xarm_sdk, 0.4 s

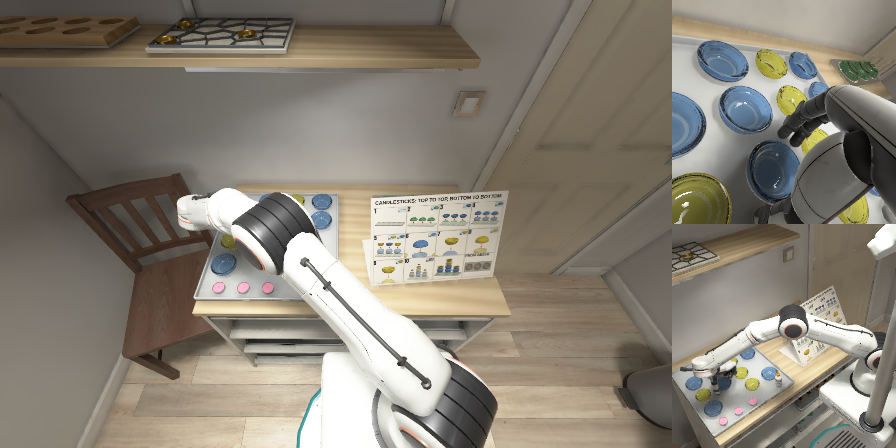R 597 431 42, 1 -1 -100, 61 -79 1, 97, tips 21 8 177, 34 125 178, 9 125 178, -14 57 94, -30 55 84. Base. Head 0 50. Camera 18 159 828, 64 0 -77, 0 -100 0
arm.set_servo_cartesian([596.8, 431.2, 42.4, 179.2, -0.2, 37.9])
arm.set_gripper_position(602)
arm.move_thumb(21.1, 7.5, 177.1)
arm.move_index(33.6, 125.3, 178.3)
arm.move_middle(9.0, 125.5, 178.2)
arm.move_ring(-13.9, 57.2, 93.5)
arm.move_little(-30.3, 55.3, 84.3)
base.move(0.0, 0.0, 0.0)
head.move(-0.1, 50.5)

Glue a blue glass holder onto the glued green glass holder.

arm.set_servo_cartesian([597.8, 431.0, 35.2, 179.2, -0.3, 37.9])
arm.set_gripper_position(598)
arm.move_index(33.6, 124.3, 178.3)
arm.move_middle(9.0, 124.0, 178.2)
arm.move_ring(-14.0, 57.3, 93.5)
arm.move_little(-30.1, 55.3, 84.4)
base.move(0.1, -0.1, 0.0)
